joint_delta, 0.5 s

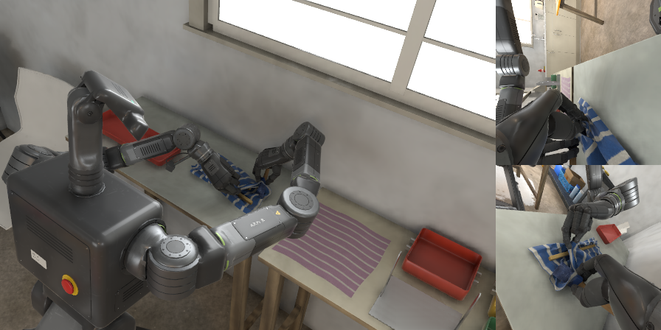R joints 91 20 -78 48 115 -86 -92, 612 -100 818, 9 5 -99, -43 90 0, 3, tips 18 44 122, 28 64 127, 7 61 127, -10 43 56, -22 42 51. L joints 58 22 -48 100 76 -66 -83, 515 -45 816, 56 -37 -74, 56 83 0, 0, tips 14 -40 125, 25 -49 125, 6 -51 127, -10 -43 56, -22 -41 51. Torso joints 179. Base. Camera -319 -608 1757, 65 41 -64, 58 -81 7

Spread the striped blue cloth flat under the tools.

R501499501494499497496497t502532480i491471488m497476487r500500500l500500500 L493510502517500498506500t507457474i492521489m497524484r500500500l501501501 B500500500
